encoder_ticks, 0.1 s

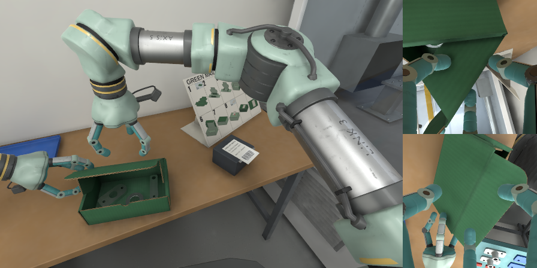R joints 110 -2 -91 77 -110 107 51, 490 113 252, 11 6 -99, -99 9 -10, 79, tips 0 -48 147, 41 24 146, -41 24 147. L joints 62 68 -63 102 -85 62 42, 523 269 129, 32 -69 -65, 82 54 -17, 56, tips 0 36 147, 31 -18 147, -32 -18 147. Torso joints 339. Base. Camera 111 -10 566, 77 -13 -62, -17 -99 0
3295,2023,1015,2929,792,3265,2629,79,0,-48,147,41,24,146,-41,24,147,2754,2821,1329,3204,1081,2758,2524,56,0,36,147,31,-18,147,-32,-18,147,339,0,0,2048

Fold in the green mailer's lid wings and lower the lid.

3301,1936,985,2869,783,3261,2578,80,0,-48,147,41,24,147,-41,24,147,2756,2820,1328,3206,1078,2759,2526,53,0,36,147,31,-18,146,-27,-19,146,339,0,0,2048
